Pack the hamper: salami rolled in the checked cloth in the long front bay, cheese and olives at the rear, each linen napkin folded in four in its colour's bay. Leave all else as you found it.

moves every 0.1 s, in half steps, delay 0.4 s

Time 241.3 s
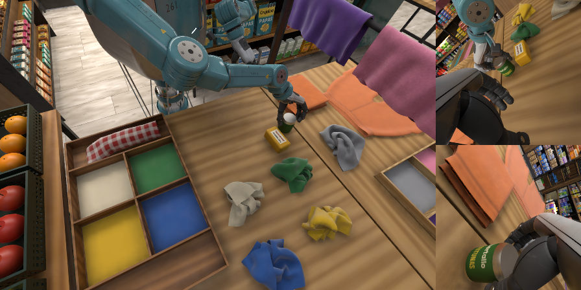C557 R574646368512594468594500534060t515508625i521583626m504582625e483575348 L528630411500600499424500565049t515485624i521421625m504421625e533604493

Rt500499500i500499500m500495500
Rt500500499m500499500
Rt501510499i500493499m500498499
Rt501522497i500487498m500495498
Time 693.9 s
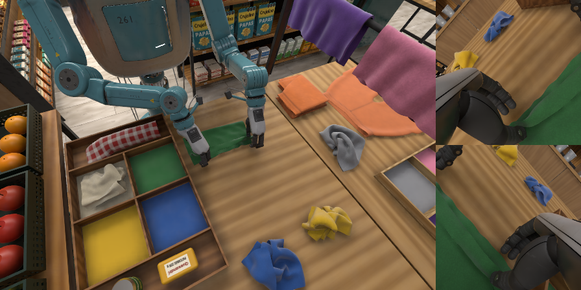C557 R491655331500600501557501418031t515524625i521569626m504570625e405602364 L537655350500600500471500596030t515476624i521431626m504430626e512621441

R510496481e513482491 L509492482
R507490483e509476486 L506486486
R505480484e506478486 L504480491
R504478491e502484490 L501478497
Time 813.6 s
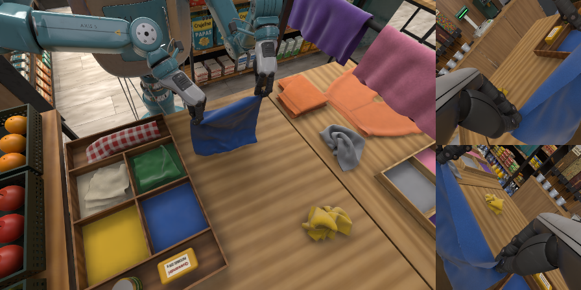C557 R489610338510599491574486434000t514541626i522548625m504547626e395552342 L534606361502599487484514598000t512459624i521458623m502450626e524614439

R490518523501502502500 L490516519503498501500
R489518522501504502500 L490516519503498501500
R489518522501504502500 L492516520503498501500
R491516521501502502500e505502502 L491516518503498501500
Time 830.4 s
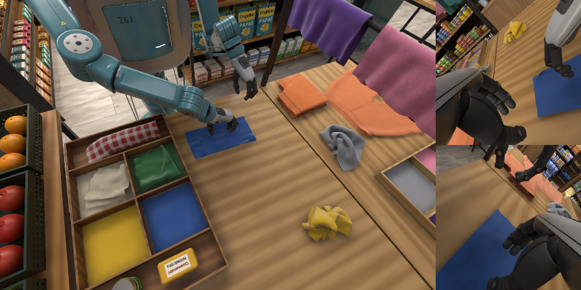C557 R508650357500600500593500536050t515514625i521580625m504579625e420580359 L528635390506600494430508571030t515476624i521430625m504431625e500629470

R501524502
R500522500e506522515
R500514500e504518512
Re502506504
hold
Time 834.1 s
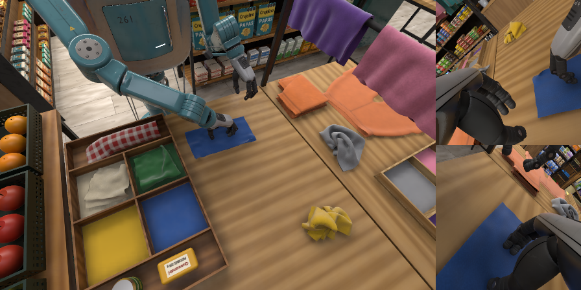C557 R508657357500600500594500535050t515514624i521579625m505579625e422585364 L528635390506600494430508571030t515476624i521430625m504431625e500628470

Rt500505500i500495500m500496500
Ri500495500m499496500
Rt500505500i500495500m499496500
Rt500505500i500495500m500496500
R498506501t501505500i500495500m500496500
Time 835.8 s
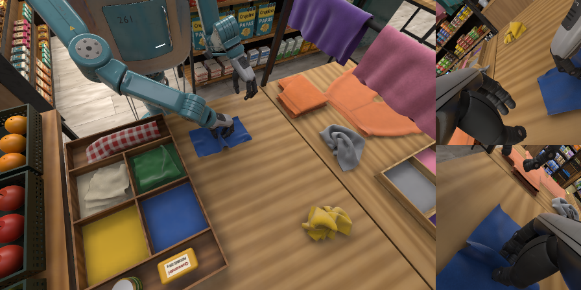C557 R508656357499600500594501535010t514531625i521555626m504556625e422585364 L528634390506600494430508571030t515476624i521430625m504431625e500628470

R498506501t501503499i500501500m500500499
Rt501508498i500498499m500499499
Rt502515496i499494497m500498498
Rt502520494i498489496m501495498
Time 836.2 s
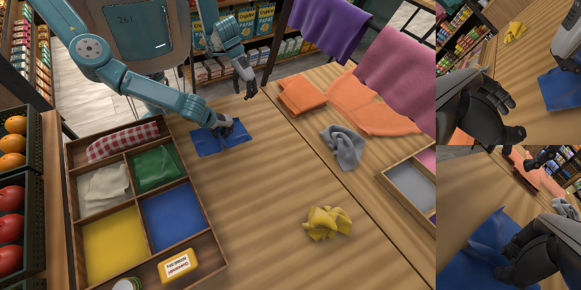C557 R508657357499600500594501535003t514531625i521548625m504549625e423585364 L528635390506600494430508571030t515476624i521430625m504431625e500628470

Rt503521493i498488495m501495498
Ri499487494m501495497
Rt504521492i501486494m500494497
Rt504521492
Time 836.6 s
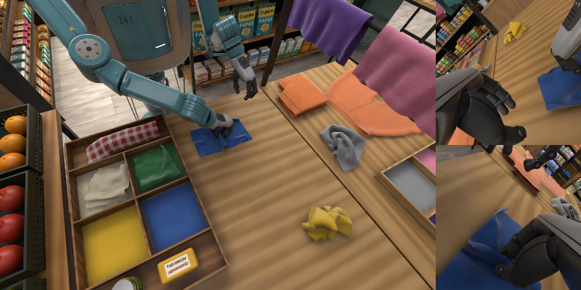C557 R508657357499600500594501535000t514535624i520549625m504548624e422585364 L528635390506600494430508571030t515476624i521430625m504431625e500628470

hold
Rt503522492
hold
hold
R500496500
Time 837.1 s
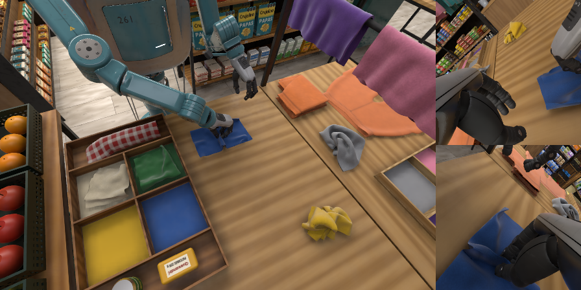C557 R508657357500600500594500535000t514535624i519548625m504547624e422585364 L528635390506600494430508571030t515476624i521430625m504431625e500628470

R498492501
R497482499
R497474499
R497470499
R498470501
R497470499
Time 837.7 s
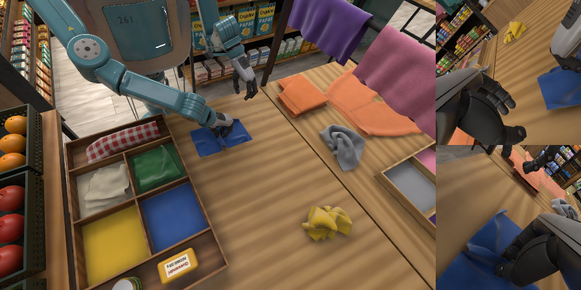C557 R508655358499600500594500535000t514535624i519548625m504547624e421584362 L528635390506600494430508571030t515476624i521430625m504431625e500628470

R498470501
R497470499
R497470499
R496470502500502500500
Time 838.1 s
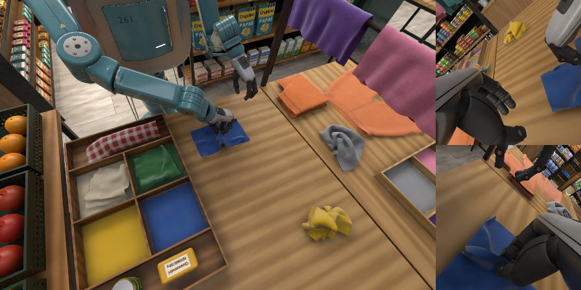C557 R508648357500600500594500535000t514535624i519548625m504547624e419581359 L528635390506600494430508571030t515476624i521430625m504431625e500628470

R496470500
R496472497e488494490
R497470499e489494492
R496470500502502499500e490488489
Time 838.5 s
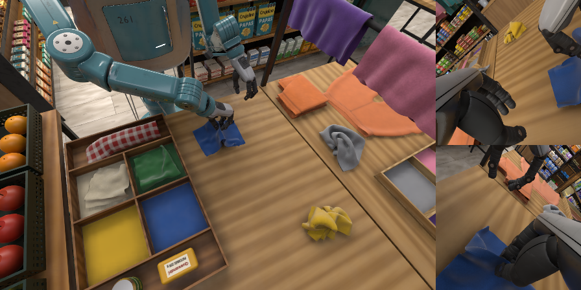C557 R507642358500600500594500535000t514535624i519548625m504547624e417577356 L528635390506600494430508571030t515476624i521430625m504431625e500628470

R496470500
R496472500
R495470498
R495470498500502500500
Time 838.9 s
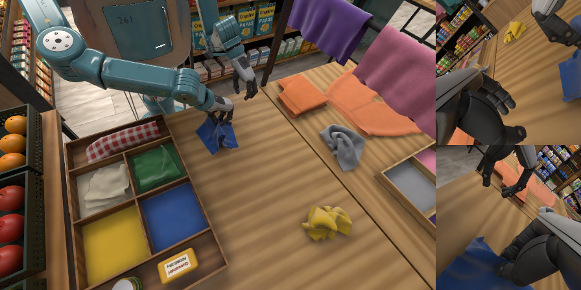C557 R506636357500600500594500534000t514535624i519548625m504547624e415576354 L529635390506600494430508571030t515476624i521430625m504431625e500629470

R496470500
R496470500
R495472498
R495478498
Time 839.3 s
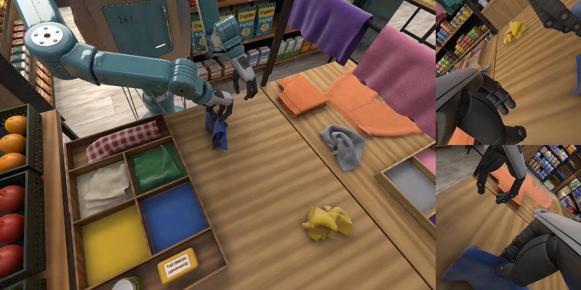C557 R505629357500600500594500533000t514535624i519548625m504547624e412571351 L528635390506600494430508571030t515476624i521430625m504431625e500628470

R497482499
R498490501
hold
hold
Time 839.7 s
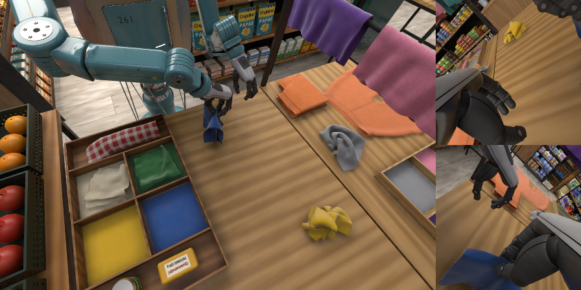C557 R504623357500600500595500532000t514535624i519548625m504547624e411568350 L528635390506600494430508571030t515476624i521430625m504431625e500628470

hold
hold
hold
hold
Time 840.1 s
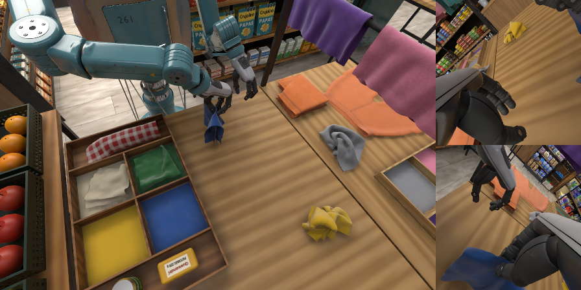C557 R504622357500600500595500533000t514535624i519548625m504547624e411568349 L528635390506600494430508571030t515476624i521430625m504431625e500628470

hold
hold
hold
hold
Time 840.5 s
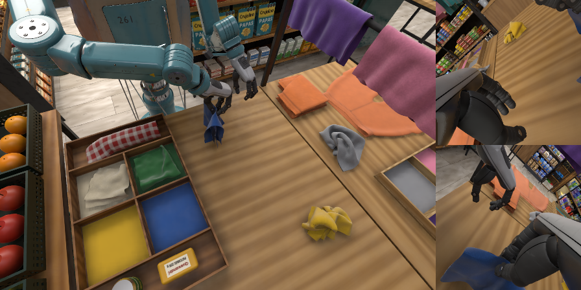C557 R504622357500600500595500533000t514535624i519548625m504547624e411568349 L528635390506600494430508571030t515476624i521430625m504431625e500628470

hold
hold
hold
hold
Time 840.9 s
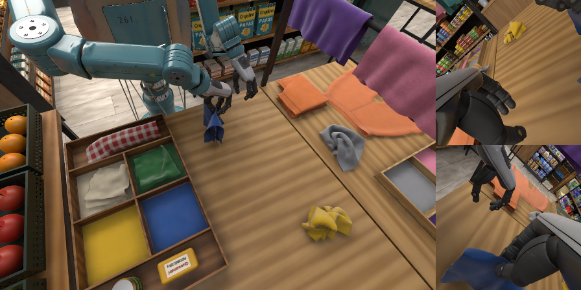C557 R504622357500600500595500533000t514535624i519548625m504547624e411568349 L528635390506600494430508571030t515476624i521430625m504431625e500628470

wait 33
R497500504500502500500
R494498510
R490498514
R487498518e489488492
R487498523
R487496523
R486498521
R486496521
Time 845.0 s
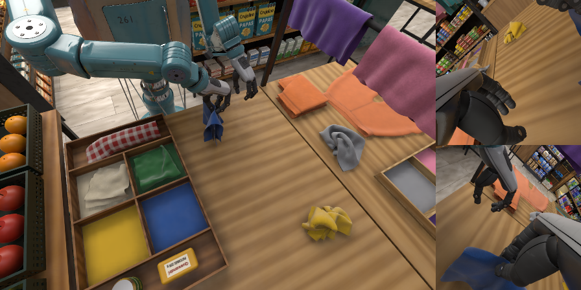C557 R503621359500600500595500532000t514535624i519548625m504547624e409567348 L528635390506600494430508571030t515476624i521430625m504431625e500628470

R486496521
R488496520
R486498521
R486498521
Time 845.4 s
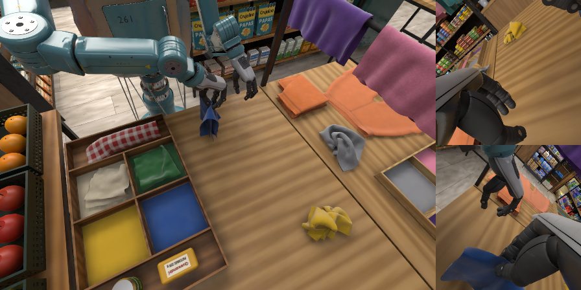C557 R499621364500600500595500532000t514535624i519548625m504547624e406565347 L528635390506600494430508571030t515476624i521430625m504431625e500628470

R490498516
R495498512
R497498506
hold
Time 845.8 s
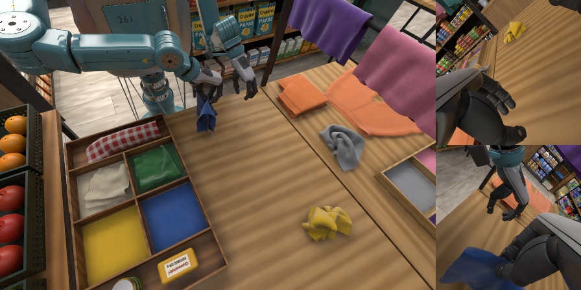C557 R496620368500600500595500532000t514535624i519548625m504547624e404564346 L528635390506600494430508571030t515476624i521430625m504431625e500628470

hold
hold
hold
hold
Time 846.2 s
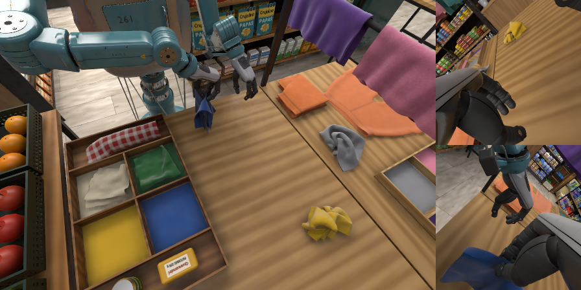C557 R495620371500600500595500532000t514535624i519548625m504547624e403564345 L528635390506600494430508571030t515476624i521430625m504431625e500628470

hold
hold
R500500500498500501500
hold
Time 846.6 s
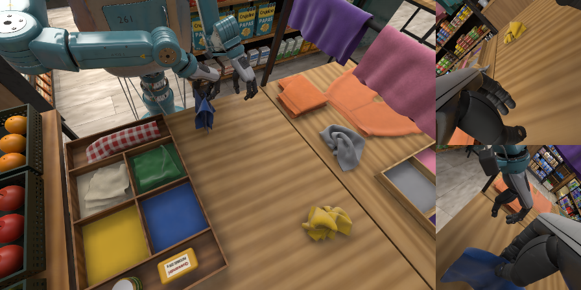C557 R495620370500600500595500532000t514535624i519548625m504547624e403564345 L528635390506600494430508571030t515476624i521430625m504431625e500628470

hold
hold
hold
hold
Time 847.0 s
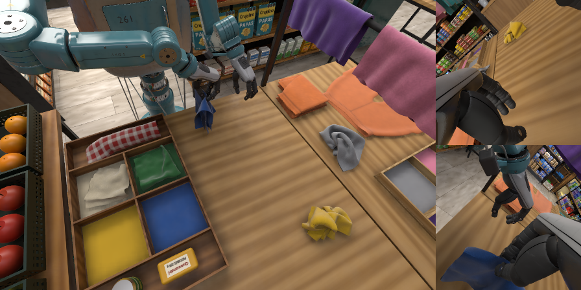C557 R495620370500600500595500532000t514535624i519548625m504547624e403564345 L528635390506600494430508571030t515476624i521430625m504431625e500628470

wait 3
R496492493500506500500
R493484486500512500500
R487472475500518500500
R485466467500524500500
R483466464500526500500e474468489
R483470464500526500500
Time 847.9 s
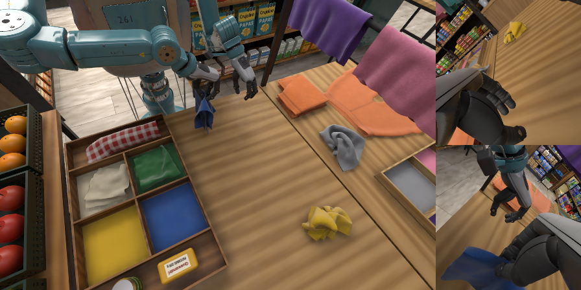C557 R495619369500600499596500529000t514535624i519548625m504547624e403563345 L529635390506600494430508571030t515476624i521430625m504431625e500628470

R482476462500526500500
R481482460500526500500
R482488457500526500500
R482492457500526500500
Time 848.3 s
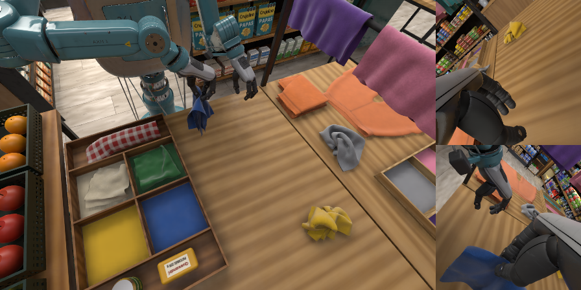C557 R491611362500600499600500510000t514535624i519548625m504547624e397557342 L528635390506600494430508571030t515476624i521430625m504431625e500628470

R481494456500526500500
R481494456498526501500
R480494454498528501500
R480496454500528500500
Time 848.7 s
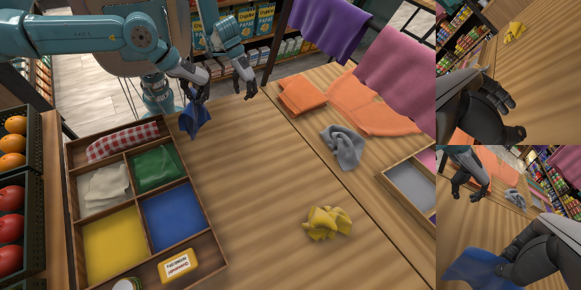C557 R487608353500600500599500490000t514535624i519548625m504547624e392555341 L528635390506600494430508571030t515476624i521430625m504431625e500628470

R481496451500526500500
R481496451500526500500e486490498
R482498453500528500500
R481498451498528501500
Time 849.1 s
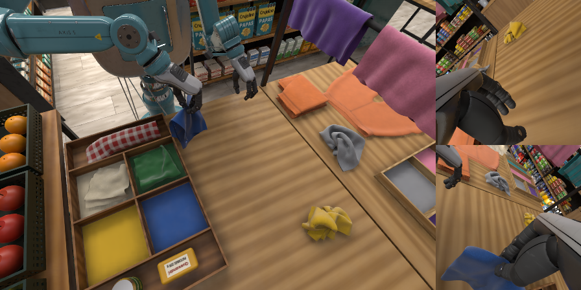C557 R483607344500600499596500472000t514535624i519548625m504547624e389554341 L528635390506600494430508571030t515476624i521430625m504431625e500628470

R481498451498526501500
R481498451500526500500
R482500453499526498500
R482500453500524500500
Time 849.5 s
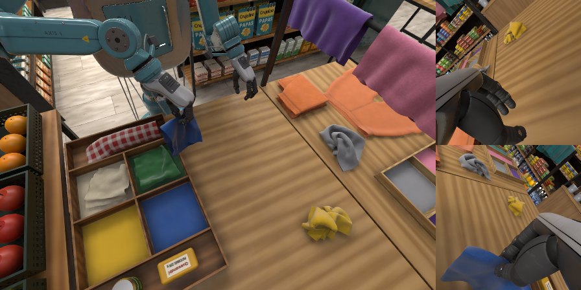C557 R479607332499600500587500451000t514535624i519548625m504547624e385553340 L528635390506600494430508571030t515476624i521430625m504431625e500628470

R482500453500522500500
R482500453500524500500
R482502453498524501500
R485502454498522501500
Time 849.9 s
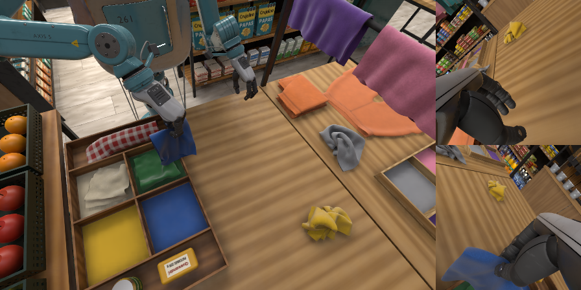C557 R475606323500600499578500437000t514535624i519548625m504547624e383553340 L528635390506600494430508571030t515476624i521430625m504431625e500628470

R485504454500522500500e504496500
R484504452499524498500
R484502452497524499500
R483504455500522500500
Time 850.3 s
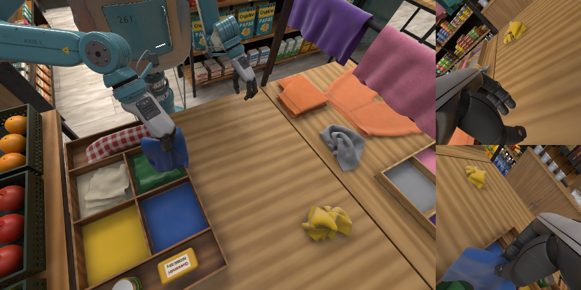C557 R471607312499600499565500424000t515535624i519548625m504547624e383553340 L528635390506600494430508571030t515476624i521430625m504431625e500628470

R488504464500518500500
R491504473498514501500
R495502487
R498500496500502500500
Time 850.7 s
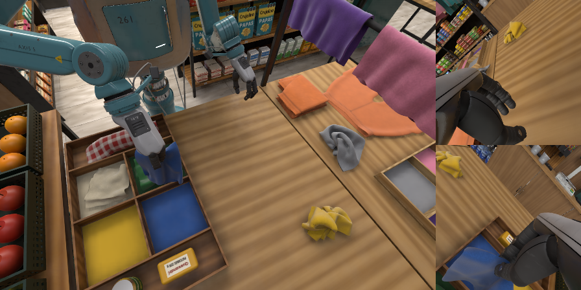C557 R468607301500600500550500414000t515535624i519548625m504547624e384553340 L528635390506600494430508571030t515476624i521430625m504431625e500628470

R500500500
hold
hold
hold
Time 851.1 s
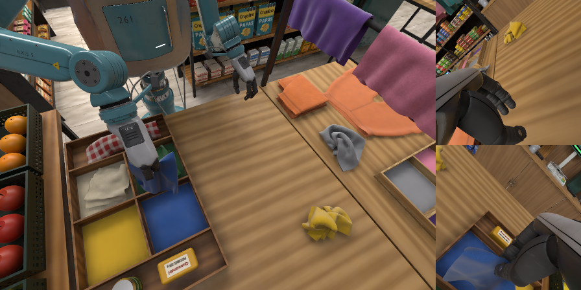C557 R466608298500600499545500411000t515535624i519548625m504547624e385554340 L528635390506600494430508571030t515476624i521430625m504431625e500628470

hold
R497500499 L497500499 B500500501
R493500499 L496500497 B501500503
R488500499500502500500 L495500494500502500500 B502500504
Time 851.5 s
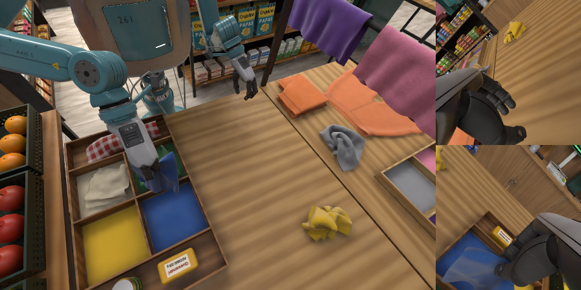C557 R466608298500600499545500411000t515535624i519548625m504547624e385554340 L528635390506600494430508571030t515476624i521430625m504431625e500628470

R484500499500504500500 L492500493500504500500 B502501506
R479500499500504500500 L489500492 B502501507
R475498500500504500500 L487500493500504500500 B503501509
R472500499500504500500 L486500491500504500500 B503501510
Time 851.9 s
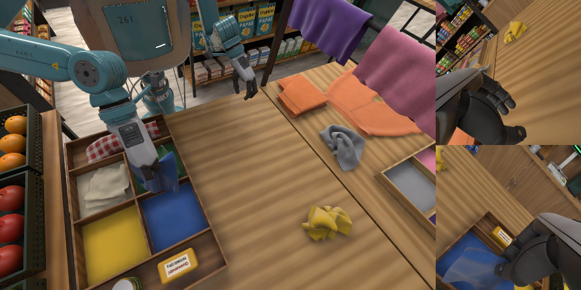C557 R466608298500600499545500411000t515535624i519548625m504547624e385554339 L528635390506600494430508571030t515476624i521430625m504431625e500629470

R470500498500504500500 L485500488500504500500 B503501511
R466500500501506502500e472492499 L482500487500506500500 B504501513
R461500498501506502500e466490500 L479500486500506500500 B505501514
R458500497500506500500 L478502484500506500500 B505501515
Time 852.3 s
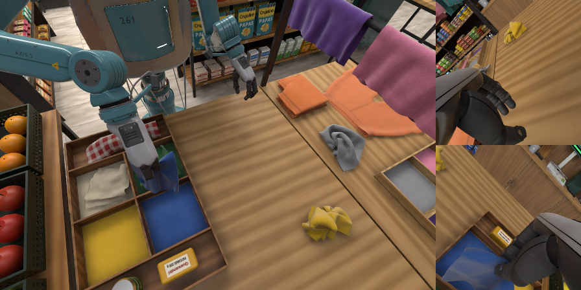C557 R467608298500600499545499411000t515535624i519548625m504547624e384554337 L529635390506600494430508571030t515476624i521430625m504431625e500629470

R454500499502506499500 L478500484500506500500 B505501516
R453500500502508499500 L476500483500508500500 B505501518
R450500499500508500500 L475500482498508501500 B506502519
R448500500501508502500 L472500481498508501500 B507502519
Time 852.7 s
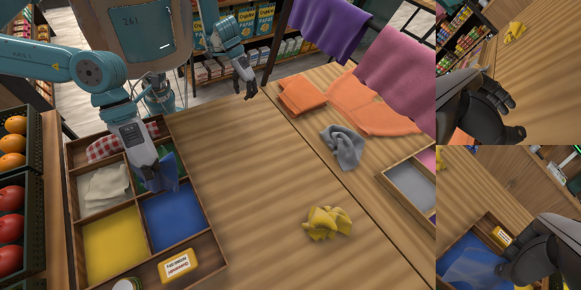C557 R466608297499600499545500411000t515535624i519548625m504547624e383552333 L528635390506600495430508571030t515476624i521430625m504431625e500629470

R445500499501508502500 L472500481500508500500 B507502520
R443500498500508500500 L469500480500510500500 B506502521
R439500500500510500500e445494506 L468500478500510500500 B506502522
R439500500500510500500 L468500478500510500500 B507502522
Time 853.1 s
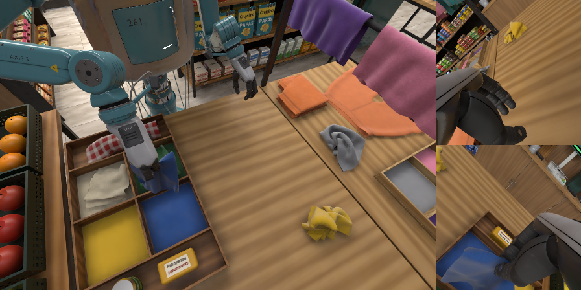C557 R467608298500600499545500411000t515535624i519548625m504547624e383553330 L529635390506600494430509570030t515476624i521430625m504431625e499629470

R438500498501510502500 L468500478500510500500 B508502523
R437502497501510502500 L467500476500510500500 B508502523
R436500498500510500500 L467500476500508500500 B507502524
R435500500500510500500 L466500477500510500500 B507502524
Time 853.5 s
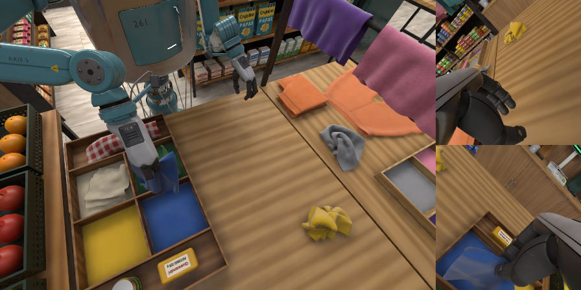C557 R467608298500600499545499411000t515535624i519548625m504547624e382552325 L529635390506600494430509571030t515476624i521430625m504431625e499629470

R435500500500510500500 L466500477500510500500 B507502524
R436500498501510502500 L467500476500510500500 B508502523
R436500498501510502500 L467500479500510500500 B508502523
R436500499500510500500 L467500479500510500500 B507502524
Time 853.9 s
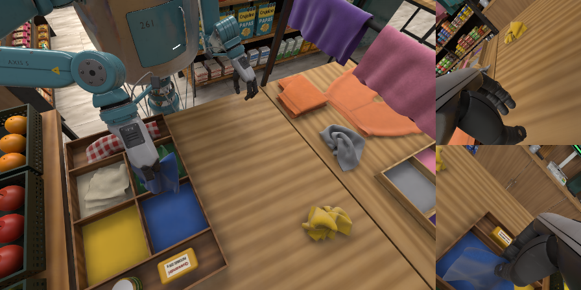C557 R467608298500600499545499411000t515535624i519548625m504547624e382553321 L529635390506600494430509571030t515476624i521430625m504431625e498630470

R436500499500510500500 L467500476500510500500 B507502524
R436500499500508500500 L468500478500510500500 B507502523
R440502497501508502500 L468500478501508502500 B507502522
R441500499501510502500 L469500480499508503500e499500489 B507502521
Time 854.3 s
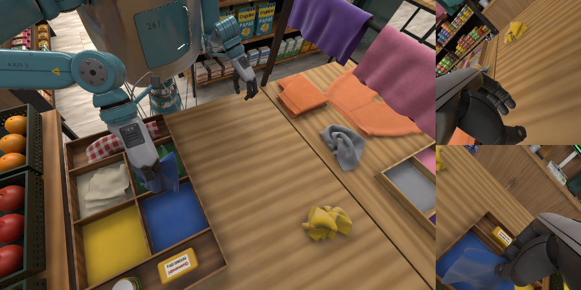C557 R467608298500600499545500411000t515535624i519548625m504547624e382554319 L529635390507600494430509571030t515476624i521430625m504431625e498630469

R444500500500510500500 L469500480498510501500 B507502521
R445500499500508500500 L472500481500510500500 B507502520
R447500498500508500500 L474500480500508500500 B506501519
R449500497500508500500 L475500482500506500500 B506501518
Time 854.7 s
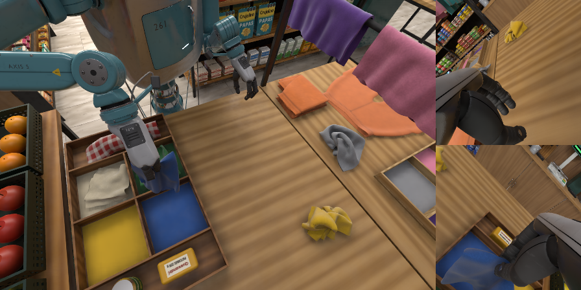C557 R467608298499600499545500411000t515535624i519548625m504547624e382554318 L529635390506600494429508570030t515476624i521430625m504431625e497629469

R452500498501508502500 L476500483500506500500 B505501518
R457500500501506502500 L476500485500508500500 B505502517
R460500501500506500500 L479500486500508500500 B505502515
R462500500500506500500 L481500485500506500500 B505501513
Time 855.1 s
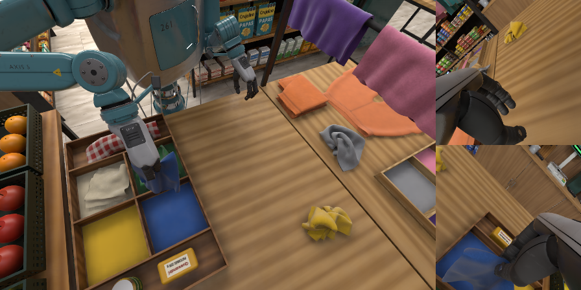C557 R467608298500600499545499411000t515535624i519548625m504547624e382555318 L529635390506600494429508570030t515476624i521430625m504431625e497629469

R465500498500506500500 L482500487500504500500 B504501513
R470500498 L483500489500504500500 B503501512
R473500500500504500500 L486500491500504500500 B503501510
R477500499 L489500492500504500500 B503501508
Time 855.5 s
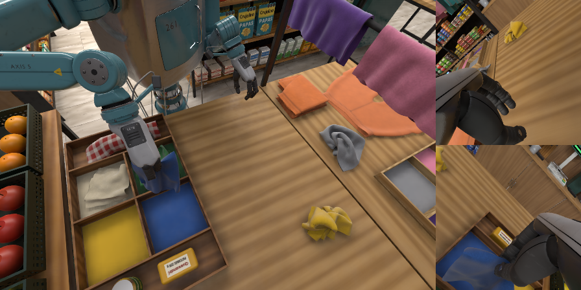C557 R467608298499600499545500411000t515535624i519548625m504547624e383555319 L529635391506600494430508571030t515476624i521430625m504431625e497629470

R481500499500504500500 L489500492 B502500507
R484500499e487504509 L492500493500502500500 B502500506
R487500500e489506506 L494500497500502500500 B501500504
Re493504504 L496500497 B501500502
